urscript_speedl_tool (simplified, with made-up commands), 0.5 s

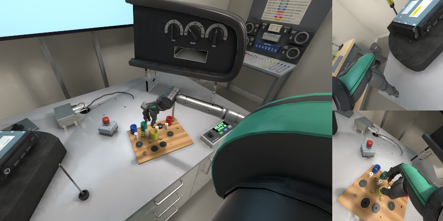R -66 503 523, -10 99 -8, -58 0 81, 24, tips 15 27 125, 24 66 125, 6 67 126, -10 40 66, -21 39 59. L -497 465 48, 1 100 -1, 97 -1 -23, 96, tips 15 12 123, 21 -106 124, 4 -106 125, -13 -107 122, -28 -104 102. Base. Head -42 38. Camera 1412, 2 64 77, 100 -3 0

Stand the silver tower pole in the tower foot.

right: speedl(in_tool([-0.234, 0.065, -0.119, 0.00, -0.17, -0.04]), a=5)
right: rq_move(191)
right: set_thumb([0.000, 0.000, 0.000])
right: set_index([0.000, 0.000, 0.000])
right: set_middle([0.000, 0.000, 0.000])
right: set_ring([0.000, 0.000, 0.000])
right: set_little([0.000, 0.000, 0.000])
left: speedl(in_tool([0.000, 0.000, 0.000, 0.00, 0.00, 0.00]), a=5)
left: rq_move(0)
left: set_thumb([0.000, 0.000, 0.000])
left: set_index([0.000, 0.000, 0.000])
left: set_middle([0.000, 0.000, 0.000])
left: set_ring([0.000, 0.000, 0.000])
left: set_little([0.000, 0.000, 0.000])
set_base([0.000, 0.000, 0.000])
set_head([0.00, 0.00])
